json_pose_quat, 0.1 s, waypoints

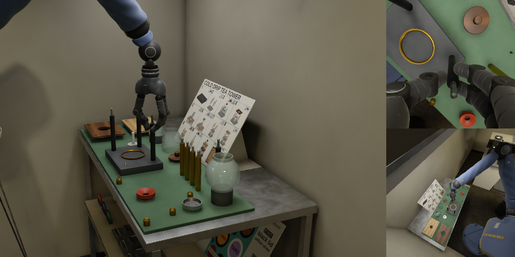R 712 -126 176, 0 0 -100, 84 -54 0, 8, tips 0 -16 177, 15 14 179, -15 14 178. Base. Camera 482 -1605 643, 24 92 -31, 97 -25 1
{"arm": {"position": [0.712, -0.126, 0.176], "rotation": [0.001, 0.877, 0.481, -0.002], "gripper": 0.008, "thumb": [0.000, -0.016, 0.177], "index": [0.015, 0.014, 0.179], "middle": [-0.015, 0.014, 0.178]}, "base": [0.000, 0.000, 0.000]}

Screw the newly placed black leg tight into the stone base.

{"arm": {"position": [0.714, -0.125, 0.176], "rotation": [0.001, 0.980, 0.198, 0.000], "gripper": 0.000, "thumb": [0.000, 0.000, 0.170], "index": [0.015, 0.003, 0.173], "middle": [-0.015, 0.003, 0.173]}, "base": [0.000, 0.001, 0.001]}
